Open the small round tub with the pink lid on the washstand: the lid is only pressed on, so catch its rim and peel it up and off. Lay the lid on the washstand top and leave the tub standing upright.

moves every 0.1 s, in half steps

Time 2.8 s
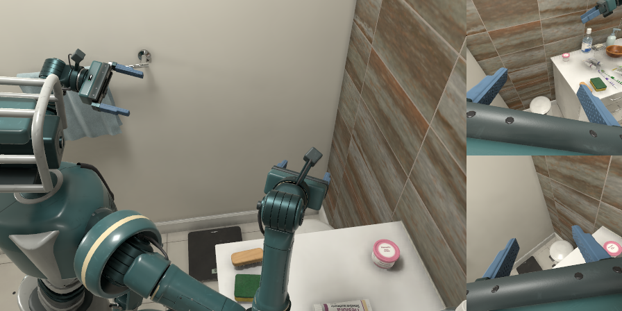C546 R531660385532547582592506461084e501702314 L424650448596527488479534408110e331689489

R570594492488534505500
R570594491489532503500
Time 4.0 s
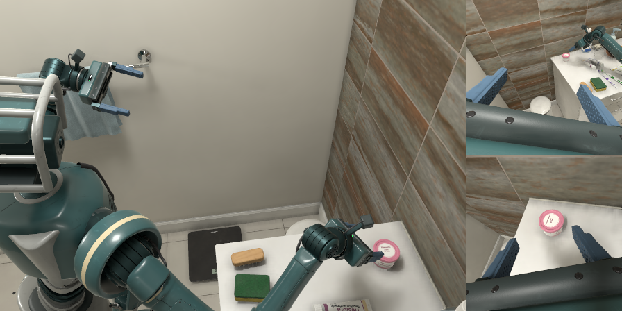C546 R573718376565565540552500415084e488724314 L424650448596527488479534408110e331689488

R546570499
R538556503
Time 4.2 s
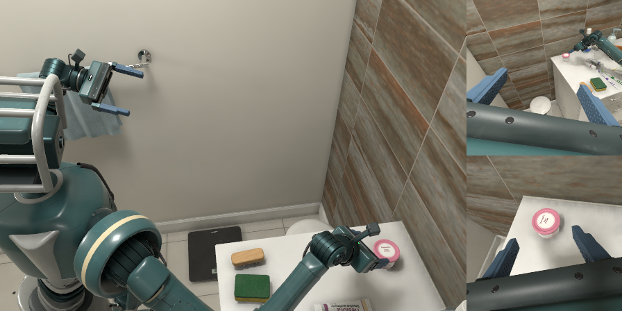C546 R577725376565565539552500415084e488725315 L424650448596527488479534408110e331689488

R530542505
R519528505
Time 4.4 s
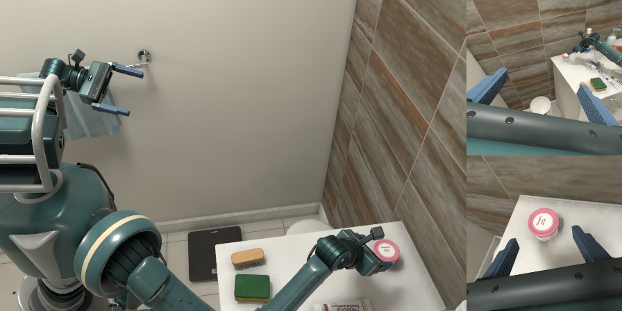C546 R580729377565565539552500415084e488726316 L424650448596527488479534408110e331689488

R511516505
R505506503
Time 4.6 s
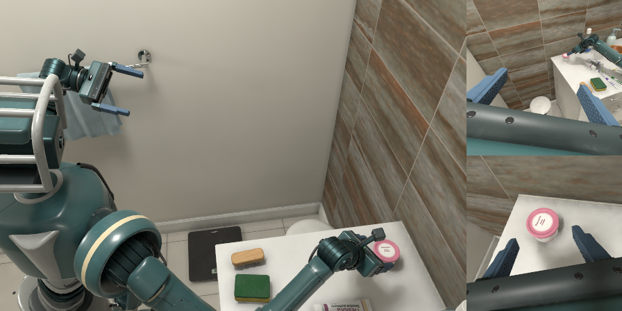C546 R581731377565565539552500415084e488726317 L424650448596527488479534408110e331689489

hold
hold
R510504511
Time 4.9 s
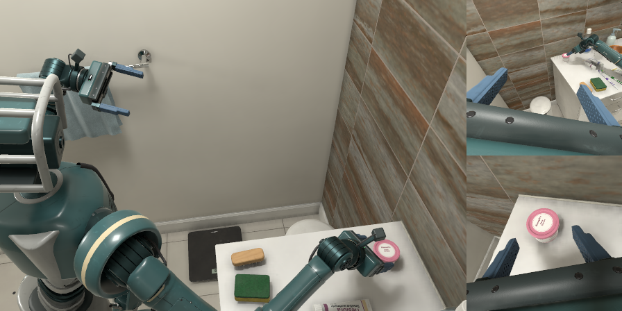C546 R581731377565565539552500415084e488726317 L424650448596527488479534408110e331689489

R520512519
R531522524
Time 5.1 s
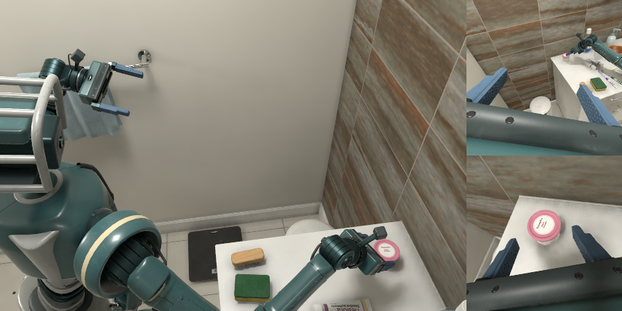C546 R583732379565565539552500415084e489726319 L424650448596527488479534408110e331689489

R535532525e514500536
R536534523e511502538
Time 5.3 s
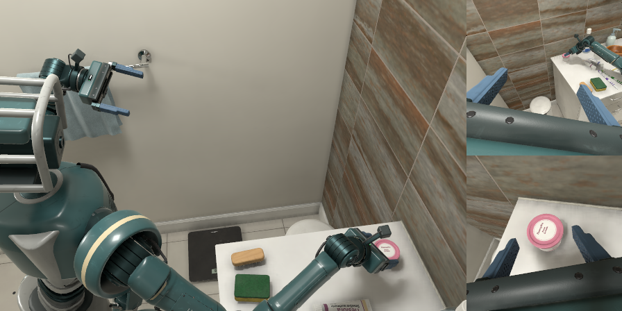C546 R587735382565565539552500415084e491725323 L424650448596527488479534408110e331689489

R532532520
R523522514
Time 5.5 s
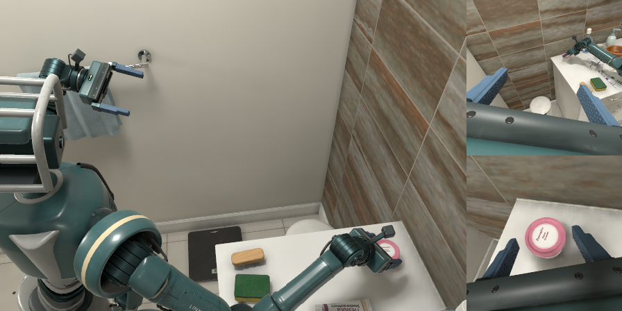C546 R590738384565565540552500415084e492725326 L424650448596527488479534408110e331689489

R514514510
R507506504
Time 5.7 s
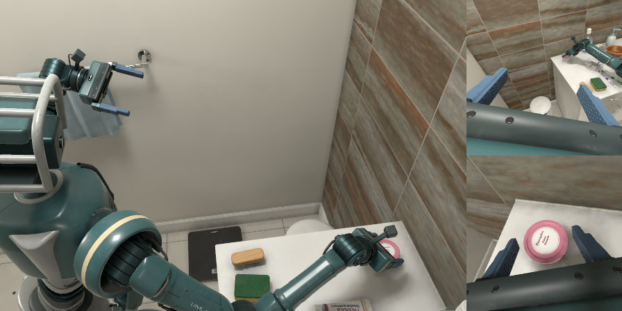C546 R592740385565565539552500415084e493725328 L424650448596527488479534408110e331689489

hold
R500500500
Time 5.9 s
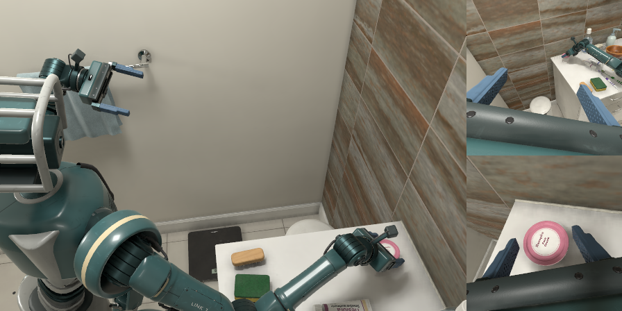C546 R592740385565565539552500415084e493725328 L424650448596527488479534408110e331689488

R500500500500500500475
hold
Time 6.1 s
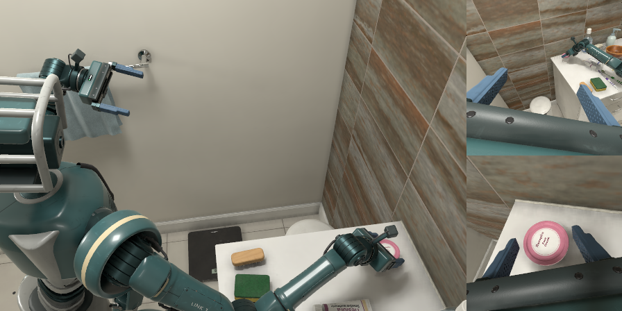C546 R592740385565565539552500415083e493725328 L424650448596527488479534408110e331689488

hold
hold
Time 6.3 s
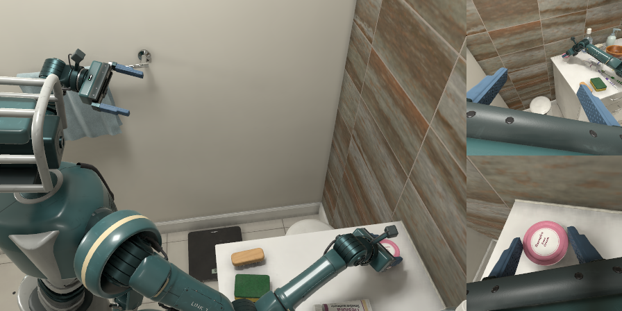C546 R592740385565565540552500415071e493725328 L424650448596527488479534408110e331689488

hold
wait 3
R498490500 L508508494
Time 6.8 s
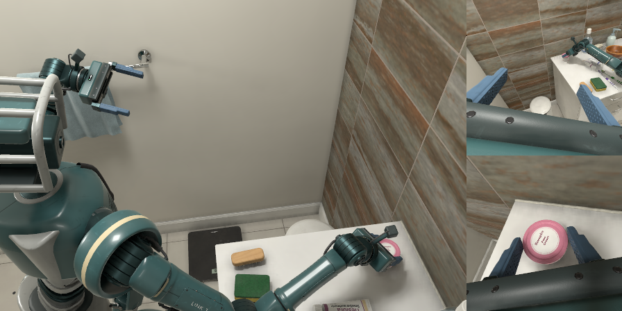C546 R592740385565565539552500415070e493725329 L424650448596527488479534408110e331689489

R494478501 L515520487498500501478
R481464502500496500500 L529536476495502503500
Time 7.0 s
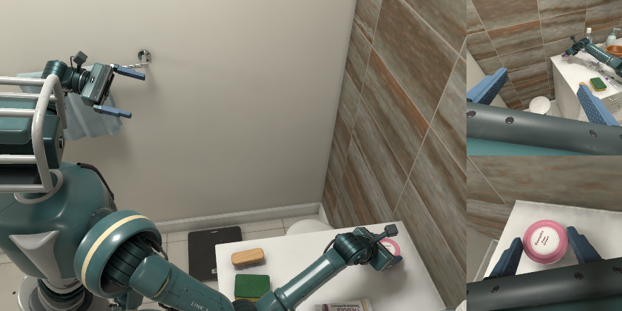C546 R592739385565565539552500415070e493724328 L425652447595527488479534408108e332690489

R466454504500492500500 L541550467493502502500
R445452507502484500500 L554564456493502504500
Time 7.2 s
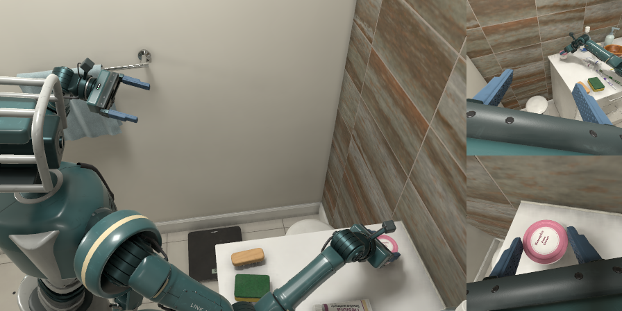C546 R589734386564565541554500416070e493724326 L430657444595528487478531408090e336692489

R427458511502474500500 L562572449491502504500
R415466512500470500500e477510461 L565578446490502506500
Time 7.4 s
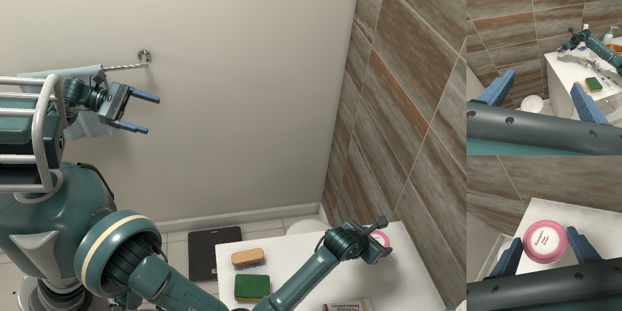C546 R581729387560565547561500421070e491724321 L436664439595529485477528407088e343696488

R408472514500468500500 L567580446490502506500
R404480515500468500500 L567580446490504506500
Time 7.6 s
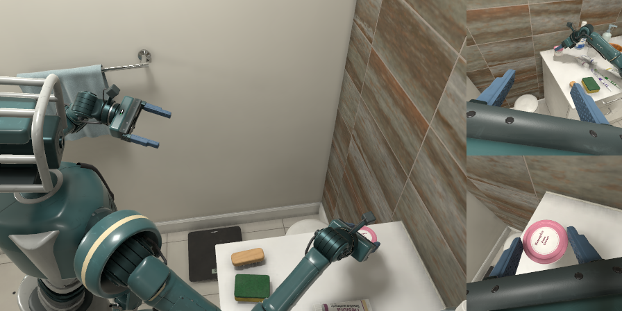C546 R572726388555565553569500428070e489726318 L443672433594531483475524406088e350701486

R402484513500466500500 L569580447491504504500
R402488513500466502500 L569580447491502504500
